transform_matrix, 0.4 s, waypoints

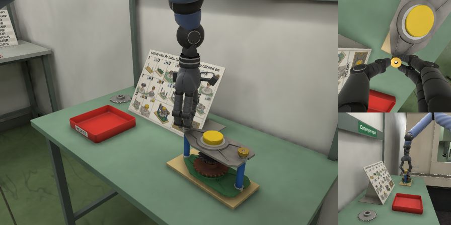R 301 -717 158, 0 1 -100, -95 31 1, 18, tips 0 -20 175, 15 21 177, -15 19 177. Base. Camera -477 -731 562, 90 8 -44, 9 -100 0
matrix: -0.312 -0.950 -0.005 0.301 -0.950 0.312 0.006 -0.717 -0.004 0.006 -1.000 0.158; gripper: 0.018; thumb: 0.000 -0.020 0.175; index: 0.015 0.021 0.177; middle: -0.015 0.019 0.177
base: 0.000 0.000 0.000

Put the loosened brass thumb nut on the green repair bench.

matrix: 0.434 -0.901 -0.005 0.301 -0.901 -0.434 -0.002 -0.716 0.000 0.006 -1.000 0.159; gripper: 0.003; thumb: 0.000 -0.002 0.168; index: 0.015 0.005 0.172; middle: -0.015 0.005 0.172
